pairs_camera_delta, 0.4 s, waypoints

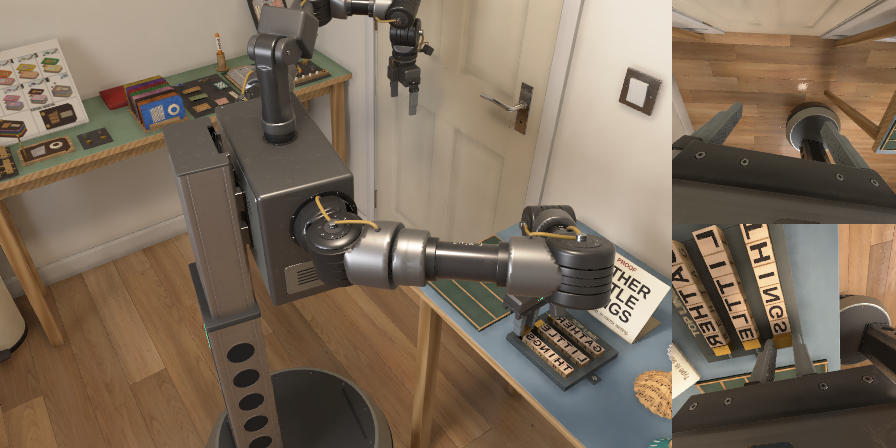R 410 223 1334, 4 77 63, -85 36 -39, 23. L 193 -353 1760, 4 78 63, 36 58 -73, 110. Base. Camera 1070, -4 -77 -63

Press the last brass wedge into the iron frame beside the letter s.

R: position x=+1 y=+13 z=+10 rotation rx=+0.0 ry=+0.1 rz=-0.1 grip=-23 | base forward=+0 left=+0 turn_left=+0.0
